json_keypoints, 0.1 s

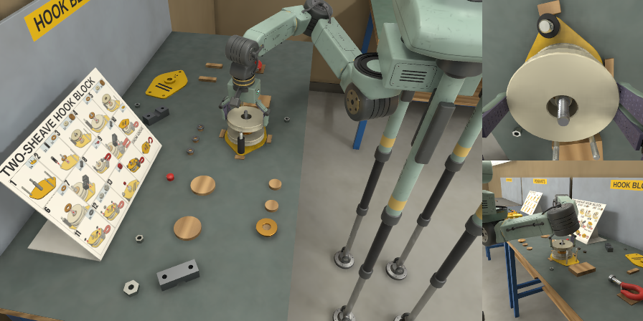R 576 -11 911, -3 -10 -99, 98 -20 -1, 117. Base. Camera 421 901 1603, 13 -72 -68, -98 -18 0
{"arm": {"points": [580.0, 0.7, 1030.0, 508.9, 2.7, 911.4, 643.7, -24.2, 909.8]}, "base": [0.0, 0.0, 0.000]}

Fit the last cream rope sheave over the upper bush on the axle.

{"arm": {"points": [581.8, 2.1, 1029.8, 516.6, 1.5, 911.6, 637.9, -22.6, 909.6]}}
